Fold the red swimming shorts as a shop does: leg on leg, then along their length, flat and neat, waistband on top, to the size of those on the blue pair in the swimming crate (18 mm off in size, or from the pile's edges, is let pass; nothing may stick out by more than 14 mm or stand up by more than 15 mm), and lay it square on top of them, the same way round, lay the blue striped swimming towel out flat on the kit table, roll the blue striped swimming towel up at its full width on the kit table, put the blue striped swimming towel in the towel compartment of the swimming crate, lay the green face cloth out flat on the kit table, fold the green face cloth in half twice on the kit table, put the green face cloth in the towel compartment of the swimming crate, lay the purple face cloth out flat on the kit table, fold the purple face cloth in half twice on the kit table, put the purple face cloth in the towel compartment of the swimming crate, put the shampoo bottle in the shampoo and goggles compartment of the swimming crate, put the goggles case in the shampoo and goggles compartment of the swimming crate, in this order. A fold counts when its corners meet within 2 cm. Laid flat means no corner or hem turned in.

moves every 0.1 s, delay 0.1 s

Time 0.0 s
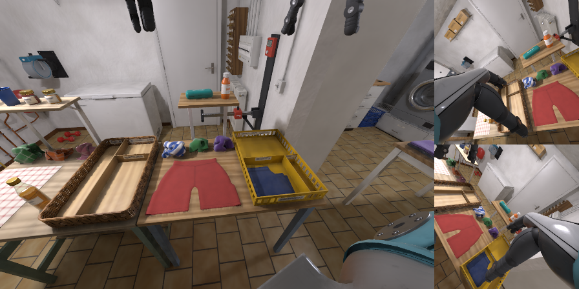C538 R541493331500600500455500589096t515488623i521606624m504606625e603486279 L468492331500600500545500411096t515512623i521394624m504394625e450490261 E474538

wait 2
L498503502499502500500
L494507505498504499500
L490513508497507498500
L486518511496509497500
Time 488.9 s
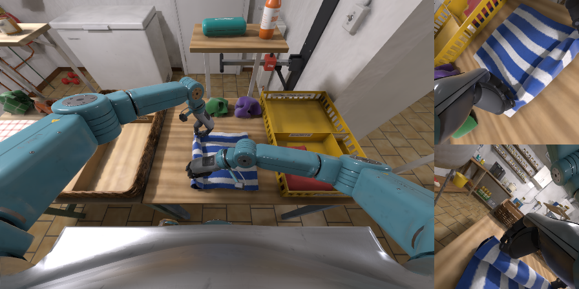C557 R479626300465594500406465500000t515543622i521557625m504550623e586581284 L478627351454589500411454500001t516461624i522443625m505446624e430554305 E500557

R518502499500500507500 L517502500500500504500
R518505499500500507500 L517504501501500505500
R517506500500500507500 L517505500501500505500
R515509501500500506500 L515507500500500504500
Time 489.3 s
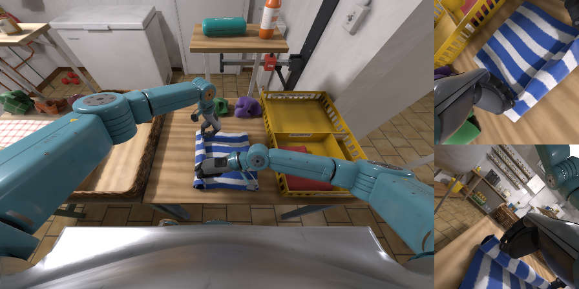C557 R486627300455589500411455500000t515543622i521557625m504550623e594580280 L485628351448586500414448499001t516461624i522443625m505446624e440554305 E500557

R513511500500500506500 L514510500500500504500
R512515500500500505500 L512513500500500504500m500503499
R510516499500500504500 L511514500500501503500
R506511499500500503500 L506509500
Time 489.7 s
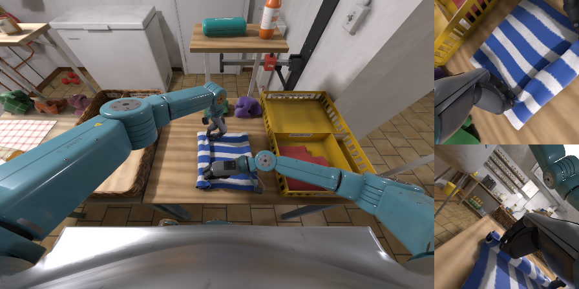C557 R492632300448586500414448500000t515543622i521557625m504550623e598584272 L490632351443582499418443499001t516461624i522443625m505446624e452556304 E500557

L502504500
hold
hold
Rm500498500
R499500500500500499500 L500500500
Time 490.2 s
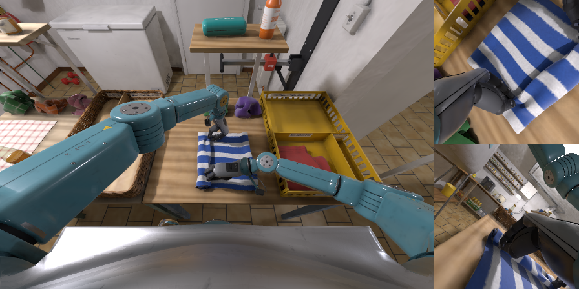C557 R493633300447585500415447500000t514547621i521554624m504550623e598586269 L491634351443582500418443500001t516461624i522443625m505447624e457557302 E500557

R499500501500500494500t502504499i500494498m500500501e502489515
R500499501500499490500t501495502i500501500m500505501
R502498500500499488500t501486503i500508501m500511501
R502497499499500488500t500490503i500505501m500507501
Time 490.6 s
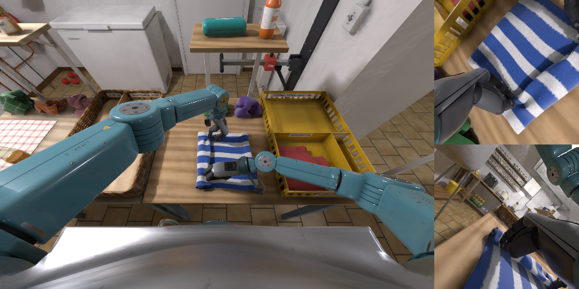C557 R493633300453588500412453499000t515545622i521554624m504552624e598582274 L491634351443582500418443500001t516461624i522443625m505447624e456557302 E500557

R499493500500500488500t500488502i500509501m500510501e496481523
R496490501500500487500t500495501i500505501m500504501
R494487502500500486500t500493500i500507500m500507500
R492487502499500486500t500498500i500501500m500501500
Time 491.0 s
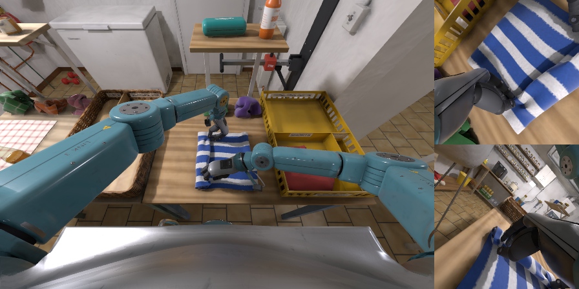C557 R493631300470595500405470499016t515532625i521563626m504562625e597574283 L491634351443582500418443500001t516461624i522443625m505447624e456557302 E500557

R485492502499501486500t500495500i500503500m500505500
R478497501500501485500t500498500i500501500m500502500
R475500502500500485500t500495500i500504500m500505500
R475500502500500486500t500498500i500501500m500501500
